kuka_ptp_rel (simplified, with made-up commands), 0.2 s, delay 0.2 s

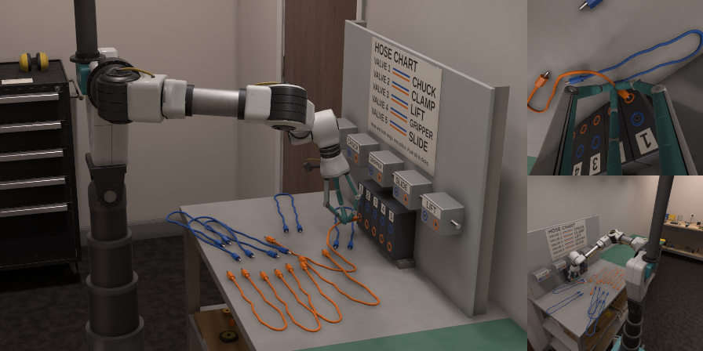R joints 90 23 -116 92 71 -62 59, 667 -70 53, 25 -5 -97, 92 32 22, 3, tips 0 -10 200, 9 2 196, -4 -1 197. Torso joints 456. Base. Camera -233 -2191 1025, 28 90 -34, 96 -29 1

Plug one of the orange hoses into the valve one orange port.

PTP_REL {A1 0.18, A2 0.68, A3 -0.11, A4 1.95, A5 -0.82, A6 -0.38, A7 1.38}
GRIP(2.3)
